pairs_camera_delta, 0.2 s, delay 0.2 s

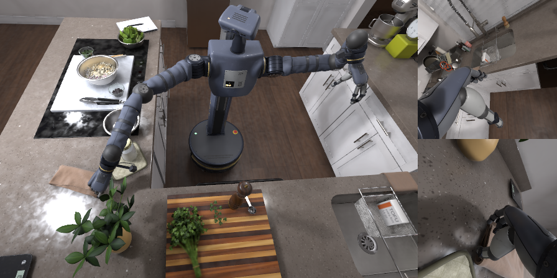R -490 232 935, -40 42 81, -26 80 -54, 39, tips 15 10 124, 15 84 125, 7 43 74, -10 40 66, -21 40 59. L 617 -212 919, -8 53 85, -50 -76 42, 96, tips 15 12 123, 21 -106 124, 4 -106 125, -13 -107 122, -28 -104 102. Camera 965, 7 -53 -85

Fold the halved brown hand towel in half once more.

R: position x=+4 y=-9 z=-16 grip=+1 thumb thumb_x=+1 thumb_y=+0 thumb_z=+1 index index_x=+0 index_y=-1 index_z=+1 middle middle_x=+0 middle_y=+0 middle_z=+0 ring ring_x=+0 ring_y=+0 ring_z=+0 little little_x=-1 little_y=+0 little_z=+0 | L: position x=+0 y=+0 z=+0
